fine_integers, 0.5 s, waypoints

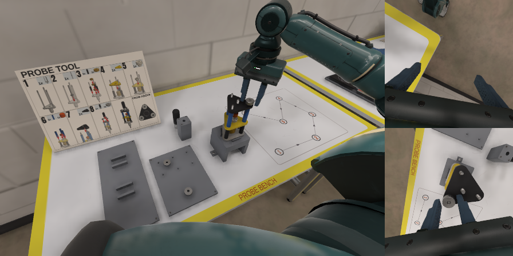R 412 -374 1039, 0 0 -100, 85 53 0, 32. L 278 360 967, 0 -1 -100, -29 96 -1, 110. Base. Head -26 46. Camera 102 -35 1353, 63 -30 -72, -43 -90 0
41161,-37408,103892,15268,27428,-31,3247,27799,36049,96738,4606,-31073,81,11000,0,0,0,-4498,7978

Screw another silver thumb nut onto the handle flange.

41179,-37383,107215,15261,27428,-24,3237,27795,36051,96733,4607,-31072,81,11000,0,3,2,-4498,7978
